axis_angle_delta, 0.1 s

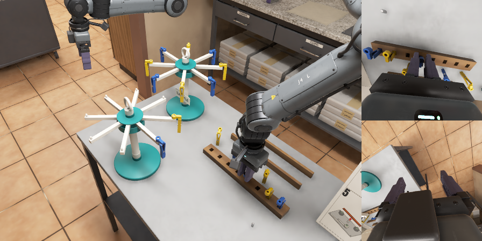R 608 -210 1024, 9 0 -100, 0 -100 0, 94. L 253 406 872, -2 1 -100, 29 -96 -1, 18. Base. Camera 643 820 1594, -28 -68 -68, -92 39 0

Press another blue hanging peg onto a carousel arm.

right position: 0.0 0.0 0.0
left position: 0.0 0.0 0.0; gripper: 0.0
base: 0.0 0.0 0.0
